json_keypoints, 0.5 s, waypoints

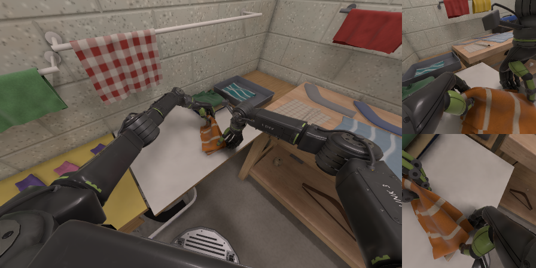R 536 -2 36, -34 50 -80, 60 -54 -59, 49, tips 15 15 124, 21 79 125, 4 79 125, -13 79 122, -28 82 110. L 649 80 73, -21 -44 -87, -66 73 -20, 0, tips 17 -42 122, 20 -58 125, 4 -56 125, -12 -52 120, -28 -53 109. Base. Head 12 48. Camera 102 17 576, 65 14 -75, 21 -98 0
{"right": {"points": [576.0, -62.1, 131.4, 515.0, 16.8, 56.3, 556.7, -20.4, 15.2], "thumb": [14.9, 14.7, 124.2], "index": [21.1, 79.1, 125.4], "middle": [3.9, 78.9, 125.1], "ring": [-12.6, 79.4, 121.6], "little": [-27.7, 82.0, 109.5]}, "left": {"points": [674.9, 132.4, 177.3, 642.6, 87.1, 70.6, 655.8, 72.6, 74.6], "thumb": [16.7, -42.0, 122.1], "index": [19.8, -57.8, 125.4], "middle": [4.2, -56.3, 124.8], "ring": [-12.5, -51.7, 120.2], "little": [-27.9, -52.9, 109.0]}, "base": [0.0, 0.0, 0.000], "head": [0.210, 0.837]}

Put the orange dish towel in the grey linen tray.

{"right": {"points": [579.5, -40.9, 133.9, 512.2, 31.0, 57.0, 555.8, -5.3, 16.5], "thumb": [15.0, 15.3, 124.2], "index": [21.1, 79.3, 125.4], "middle": [3.9, 79.3, 125.1], "ring": [-12.5, 79.6, 121.7]}, "left": {"points": [675.0, 132.9, 177.1, 642.7, 87.6, 70.3, 655.8, 73.1, 74.4], "thumb": [17.7, -58.1, 115.1], "index": [19.7, -44.6, 120.3], "middle": [4.2, -52.0, 122.5], "ring": [-12.4, -51.2, 120.0], "little": [-27.9, -52.8, 109.0]}, "base": [0.1, 0.1, 0.000]}
